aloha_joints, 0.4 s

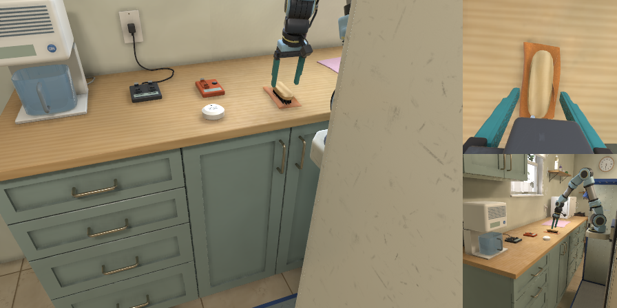R joints 70 15 -28 131 18 25 -17, 127 -550 964, -1 -20 -98, -100 9 0, 67. Torso joints 666. Camera 603 342 1375, -25 -78 -57, -95 32 -1
[1.213, 0.258, -0.491, 2.285, 0.309, 0.438, -0.289, 0.84, 0.666]

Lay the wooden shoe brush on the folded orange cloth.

[1.068, 0.031, -0.594, 2.290, 0.037, 0.623, -0.031, 0.84, 0.666]
